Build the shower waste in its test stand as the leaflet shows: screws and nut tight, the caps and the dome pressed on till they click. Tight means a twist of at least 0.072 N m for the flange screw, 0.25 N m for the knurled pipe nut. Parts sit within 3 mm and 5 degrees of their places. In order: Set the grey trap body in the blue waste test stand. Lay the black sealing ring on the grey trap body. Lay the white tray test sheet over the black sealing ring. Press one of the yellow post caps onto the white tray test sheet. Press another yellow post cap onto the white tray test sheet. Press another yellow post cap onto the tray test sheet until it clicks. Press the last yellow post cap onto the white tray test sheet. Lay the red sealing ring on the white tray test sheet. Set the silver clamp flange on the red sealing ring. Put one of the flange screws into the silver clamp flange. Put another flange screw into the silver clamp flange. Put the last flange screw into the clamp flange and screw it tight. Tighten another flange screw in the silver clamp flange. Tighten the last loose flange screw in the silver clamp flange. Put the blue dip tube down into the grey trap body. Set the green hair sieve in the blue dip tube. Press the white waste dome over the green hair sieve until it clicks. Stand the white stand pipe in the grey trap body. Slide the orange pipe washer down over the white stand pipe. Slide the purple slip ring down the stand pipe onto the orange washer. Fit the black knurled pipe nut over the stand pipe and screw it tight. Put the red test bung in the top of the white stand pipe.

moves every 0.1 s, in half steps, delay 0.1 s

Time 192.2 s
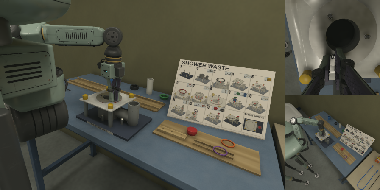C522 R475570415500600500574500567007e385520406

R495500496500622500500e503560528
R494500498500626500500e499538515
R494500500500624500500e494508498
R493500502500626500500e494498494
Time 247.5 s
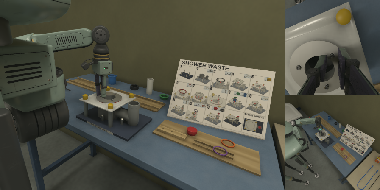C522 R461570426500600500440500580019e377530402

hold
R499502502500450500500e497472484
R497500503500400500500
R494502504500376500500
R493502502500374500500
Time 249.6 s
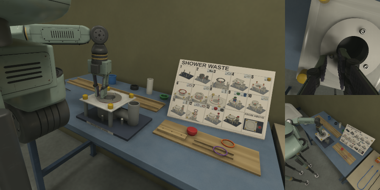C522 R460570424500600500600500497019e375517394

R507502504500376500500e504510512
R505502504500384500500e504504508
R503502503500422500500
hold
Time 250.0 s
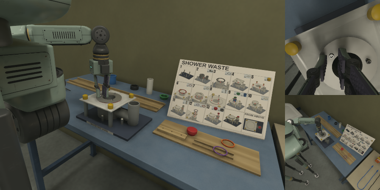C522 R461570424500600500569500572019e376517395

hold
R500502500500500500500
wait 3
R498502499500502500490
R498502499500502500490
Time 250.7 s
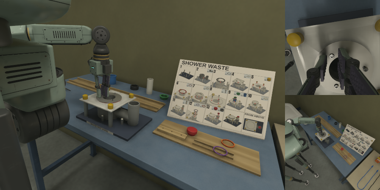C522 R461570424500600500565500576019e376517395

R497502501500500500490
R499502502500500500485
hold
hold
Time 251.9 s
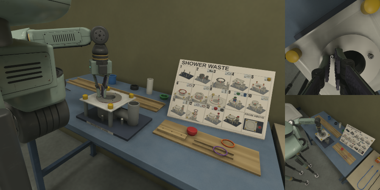C522 R460570424500600500594500534007e375526399

R494500500500616500500e495504496
R495500503500618500500e494500494
R495500503500614500500e497498495
R495500503500614500500e497498495
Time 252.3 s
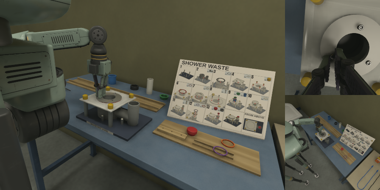C522 R459570424500600500584500445007e374527398

R496500505500618500500e496496494
R498500506500618500500e499504502
R499500504500616500500e500500500
R501500504500618500500e501504503
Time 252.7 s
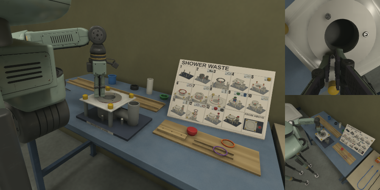C522 R458570425500600500527500404007e374527398

R501500504500616500500e503500503
R503500505500614500500e503498503
R504500506500614500500e504502506
R505502504500618500500e505498504
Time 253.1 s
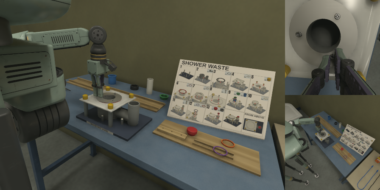C522 R458570426500600500447500415007e374527398

R505502504500614500500e504500506
R506502502500614500500e505496504
R506502502500614500500e505498504
R506502500500616500500e504502506
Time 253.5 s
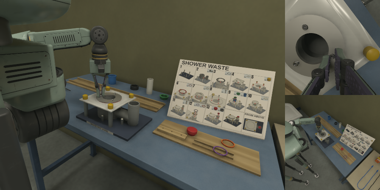C522 R459570427500600500402500481007e375527399

R507502498500616500500e504502506
R505502497500616500500e504508508
R505502497500608500500
R503502499500568500500
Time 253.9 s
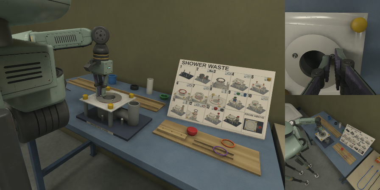C522 R461570427500600500420500560007e376527401

R500502500500530500515
R500502500500506500512
hold
hold
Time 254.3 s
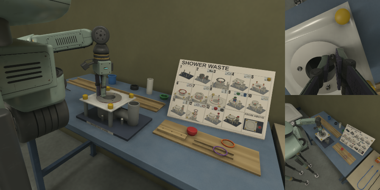C522 R461570426500600500443500582017e377531403

hold
hold
R499488502
R499474502500492500500
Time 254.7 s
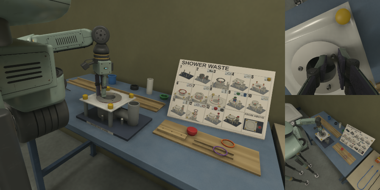C522 R461569426500600500443500582019e377531403

R502470501500462500500e502464488
R504478501500428500500e501446477
R506484502500404500500
R509486505500394500500
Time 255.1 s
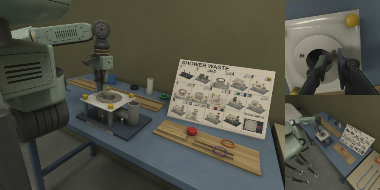C522 R462564427500600500413500550019e378521399

R511490506500390500500e510462489
R513492506500388500500e511486504
R513494504500388500500e511498510
R513496504500390500500e509498509
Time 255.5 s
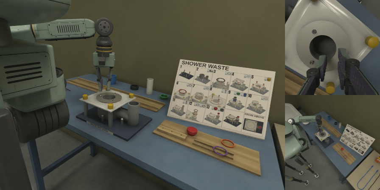C522 R464562428500600500404500473019e380516399

R511496504500388500500e509498509
R511498504502388501500e506496506
R511498504502388501500e508498507
R511498504500386500500e509500509
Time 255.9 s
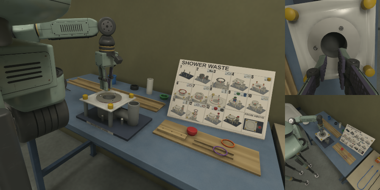C522 R466562428500600500444500417019e382515400

R511498506500386500500e508500509
R511500506500390500500e508500509
R511500504500386500500e510508514
R511500504500388500500e508500507
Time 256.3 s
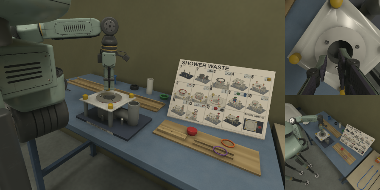C522 R469561429500600500521500402019e384515402

R511500504500386500500e509496505
R511500504502388501500e509502509
R513502504502388501500e508500509
R513502506500388500500e506498506
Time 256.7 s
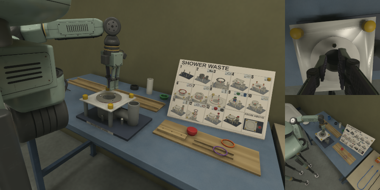C522 R471561430500600500586500448019e386515404

R513502506501388498500e509506511
R513504506500386500500e509502509
R513506504500386500500e509502509
R511506504500388500500e509502509
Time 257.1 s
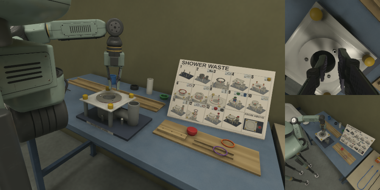C522 R474562432500600500597500525019e388515406

R511510504500388500500e507508511
R509514505500394500500e506514513
R508518503500412500500e504504506
R504520501500434500500e501492496
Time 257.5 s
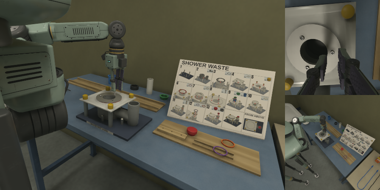C522 R476565432500600500546500589019e390517408

R500522500500464500500e499494496
R500524500500486500500
R500516500
hold
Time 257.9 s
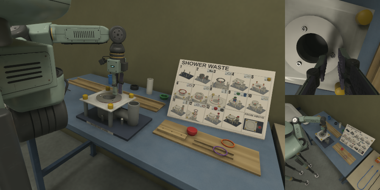C522 R476569432500600500531501595019e390516408

hold
R500502500
R499504502500500500480
hold
hold
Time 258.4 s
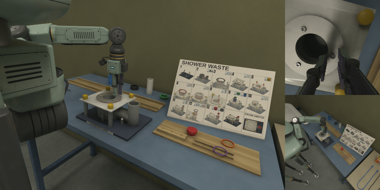C522 R476570432500600500531500595018e390517408

hold
hold
hold
hold
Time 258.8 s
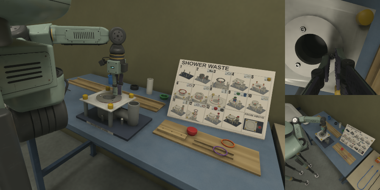C522 R476570433500600500531500595008e390517408

hold
hold
hold
R500500500500508500500
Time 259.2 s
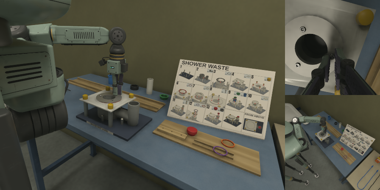C522 R476570433500600500531500595007e390517408

R499500497500550500500
R497500495500596500500
R496500494500618500500
R494500494500622500500
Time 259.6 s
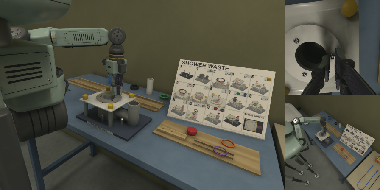C522 R476570432500600500569500572007e389521410

R493500496500626500500e494526506
R492500497500628500500e493504496
R493500502500624500500e494506498
R493500502500624500500e494506498
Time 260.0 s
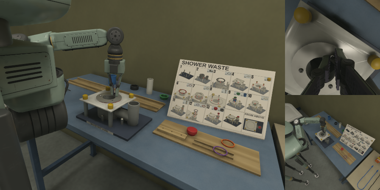C522 R474570431500600500600500490007e388527411

R494500504500624500500e496508501
R494500504500626500500e497498497
R496500505500624500500e498504499
R498500506500624500500e501498498
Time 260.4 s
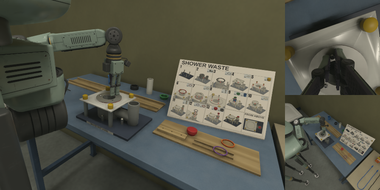C522 R473570432500600500555500417007e387528411

R500500506500626500500e502498501
R502500507500626500500e502496501
R504500508500626500500e504494501
R504500506500624500500e505500504
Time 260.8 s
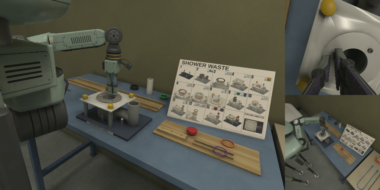C522 R473570434500600500459500409007e387527411

R507500504500626500500e506494502
R508500503500626500500e507498504
R508500501500624500500e506494502
R508500501500626500500e506504506
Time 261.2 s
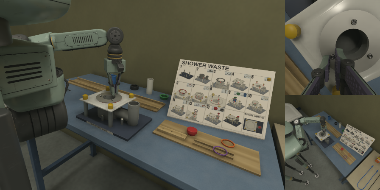C522 R474570435500600500406500465007e388527412

R507500498500624500500e505502504
R508500496500624500500e504504506
R506500494500624500500e503500503
R506500494500616500500e504512508
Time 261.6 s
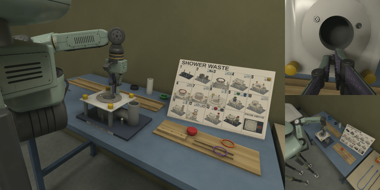C522 R475570435500600500414500550007e389527413

R504500495500578500500
R501500496500530500514
R501500498500506500512
hold
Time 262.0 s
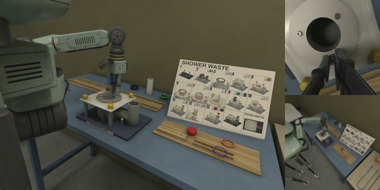C522 R476570434500600501444500583008e390529414

hold
hold
hold
hold
hold
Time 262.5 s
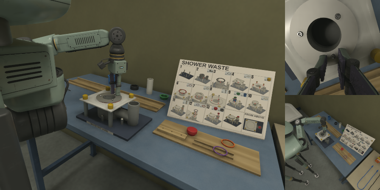C522 R476570434500600500445500583019e390529414

R497502503500454500500
R496500505500408500500
R494500504500382500500e494450475
R495500503500384500500
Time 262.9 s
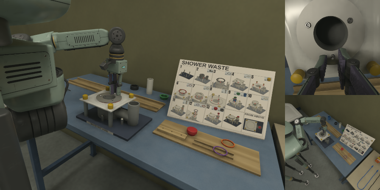C522 R475570434500600500416500554020e390526412

R493500502500384500500
R493500502500386500500e494484487
R494500500500386500500e492506497
R494500498501386498500e494506498
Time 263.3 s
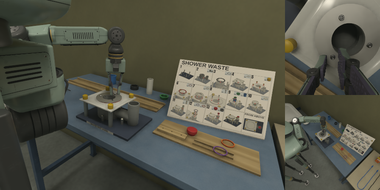C522 R474570435500600500403500475019e389518408

R495500496500384500500e493498496
R496500494500384500500e492492491
R498502493500382500500e496504499
R498500493500384500500e498504499
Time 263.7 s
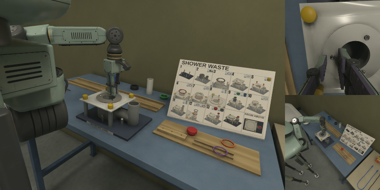C522 R473570434500600500453500412020e387518407

R498500493500384500500e499506502
R500502494500386500500e497506501
R502502494500384500500e501496498
R504502495500382500500e501494498
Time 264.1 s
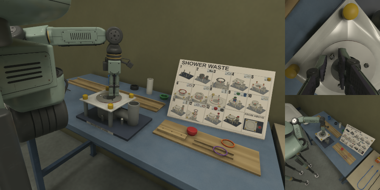C522 R473570432500600500543500410020e387519407

R504500495500384500500e503490497
R505500497500384500500e503502503
R507500498500386500500e505500504
R507500498500384500500e504502506
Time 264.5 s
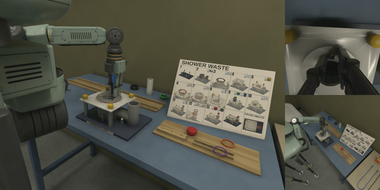C522 R474570431500600500595500470019e388518407

R506500500500382500500e506502506
R506500502500384500500e505498504
R508500503500384500500e506502506
R507500504500382500500e505500504
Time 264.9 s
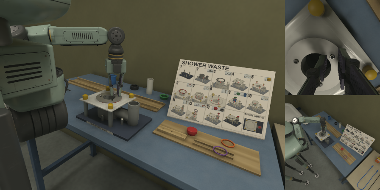C522 R475570432500600500591500542020e388518408

R505502504500386500500e505502504
R503500505500394500500e504486495
R501500503500430500500
R499500502500472500500
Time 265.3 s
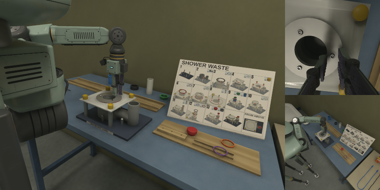C522 R476570433500600500533500594020e390516408

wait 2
R500502500
R500502500500502500490
R500502500500502500490
R500502500500500500490
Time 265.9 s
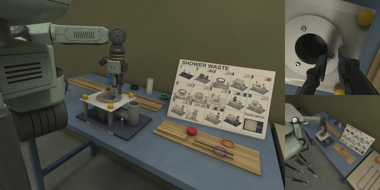C522 R476570433500600500531500595019e390516407

R500502500500500500484
hold
hold
hold
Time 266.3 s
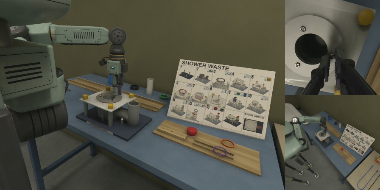C522 R476570433500600500531500595008e390516407

hold
hold
hold
R500500500500508500500
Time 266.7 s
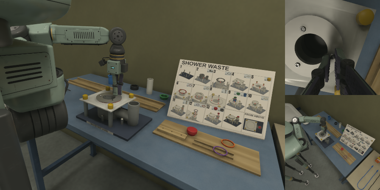C522 R476570433500600500531500595007e390516407

R499500497500550500500
R497500495500594500500
R495500496500618500500e496556524
R495500496500624500500
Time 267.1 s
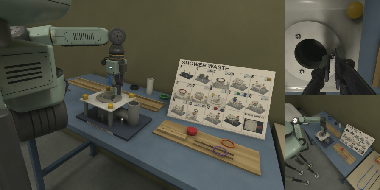C522 R476570432500600500569500572007e389523410

R494500498500624500500e497528509
R494500498500626500500e496510501
R494502500500626500500e495502496
R495502503500628500500e497500497
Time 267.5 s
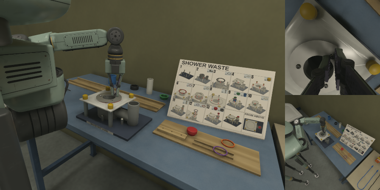C522 R474570431500600500600500504007e388527412

R496502505500628500500e498504499
R496502505500626500500e498504499
R498502506500626500500e499508502
R500502506500626500500e502498501
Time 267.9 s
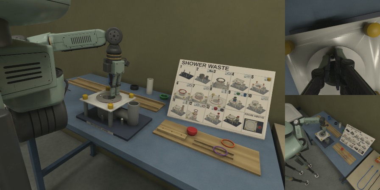C522 R473570432500600500565500424007e387528411

R502502507500628500500e501490498
R504502508500628500500e503490499
R504502506500628500500e504492499
R506502506500626500500e504506506
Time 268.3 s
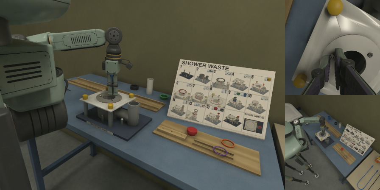C522 R472570434500600500481500402007e387527411

R507502504500626500500e506502506
R508502503500626500500e506504506
R508502501500624500500e506494502
R509502499500626500500e508506507
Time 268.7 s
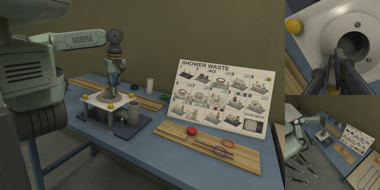C522 R473570435500600500411500453007e388527412

R509502497500626500500e505498504
R509502497498628499500e506510508
R508502494498624499500e503500503
R506502494500618500500e504508506
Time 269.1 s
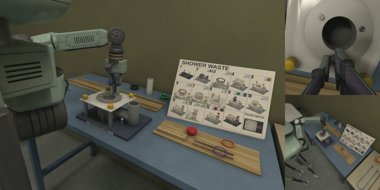C522 R475570435500600500413500549007e390528413

R504502495500578500500e503510505
R501502496500532500514
R501502498500506500512
hold
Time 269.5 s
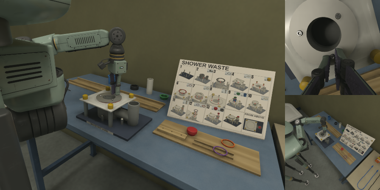C522 R476570434500600501444500583008e390529414

hold
hold
hold
R499504504500450500500
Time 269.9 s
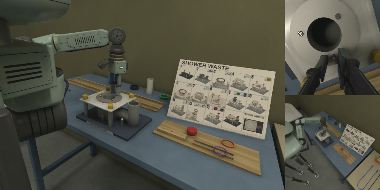C522 R476570434500600501444500583019e390529414

R496502505500400500500
R494504504498374499500e492448472
R494504504500374500500
R492504504500374500500e493476483
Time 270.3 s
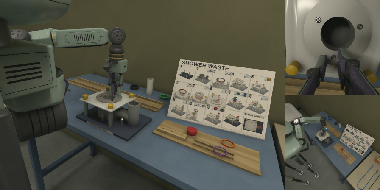C522 R475570435500600500405500531019e389522411

R492502499500372500500e492494491
R492502499500372500500e491502495
R493502496500374500500e493502496
R495504496500376500500e494496494
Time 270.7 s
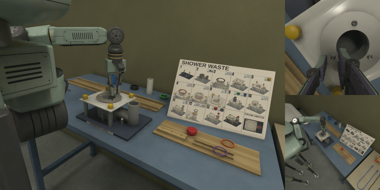C522 R474570434500600500417500444020e388519408

R495504496500376500500e495500496
R498504493500374500500e496494494
R499504491500374500500e497500497
R501504492500376500500e499498497
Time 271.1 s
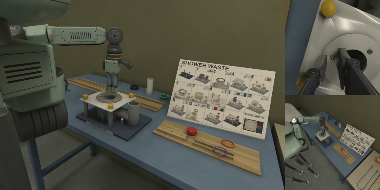C522 R473570433500600500503500400020e387518407

R504504495500374500500e501496498
R504504495500374500500e502498501
R506504496500376500500e503500503
R507504498500374500500e505500504
